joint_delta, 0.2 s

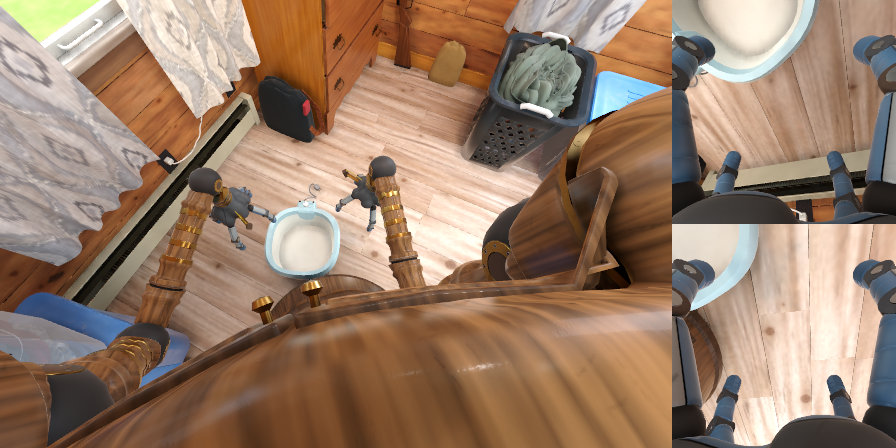R joints 8 -7 0 107 5 -94 88, 507 -274 341, 11 8 -99, -9 -99 -9, 186, tips 0 -103 179, 103 0 179, 0 103 179, -103 0 179. L joints 67 26 -95 104 29 -97 15, 559 179 399, 3 -7 -100, -95 32 -5, 186, tips 0 103 179, 103 0 179, 0 -103 179, -103 0 179. Torso joints 66. Camera 88 -18 1285, 36 -12 -92, -32 -95 0

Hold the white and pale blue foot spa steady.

R492471492522500526489483t500508500i489500500m500489500r511500500 L440496531476490506520483t500492500i489500500m500511500r511500500
